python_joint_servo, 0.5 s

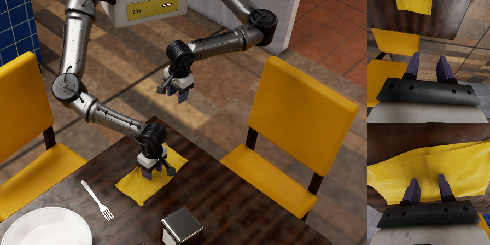R joints 55 30 -67 76 60 -86 15, 587 -205 767, 0 0 -100, 44 -90 0, 42. L joints 85 10 -90 100 85 -90 20, 447 -54 953, 0 0 -100, -94 -35 0, 40. Torso joints 307. Base. Camera 1572 -628 2103, -62 33 -71, 42 90 6
right.servo_j([0.957, 0.521, -1.174, 1.318, 1.050, -1.497, 0.260])
right.gripper.move(0.042)
left.servo_j([1.479, 0.179, -1.575, 1.739, 1.479, -1.567, 0.347])
left.gripper.move(0.040)
torso.move(0.307)
base.move(0.000, 0.000, 0.000)

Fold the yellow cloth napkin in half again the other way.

right.servo_j([0.950, 0.518, -1.175, 1.311, 1.042, -1.486, 0.261])
right.gripper.move(0.030)
left.servo_j([1.478, 0.180, -1.574, 1.741, 1.479, -1.567, 0.348])
